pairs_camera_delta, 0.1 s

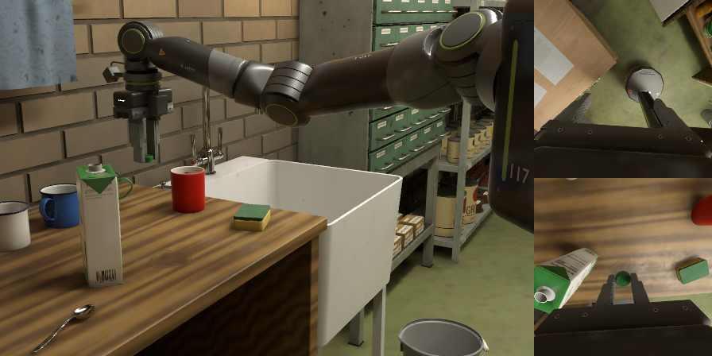R -226 -44 1196, 0 97 24, 53 -21 82, 26. L 210 2 272, 0 97 25, -25 -24 94, 110. Camera 450, 0 -97 -25

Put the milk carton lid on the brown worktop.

R: position x=+11 y=+34 z=+32 rotation rx=+0.3 ry=+3.5 rz=+0.4 grip=-26 | L: position x=+0 y=+0 z=+0 rotation rx=+0.0 ry=+0.0 rz=+0.1
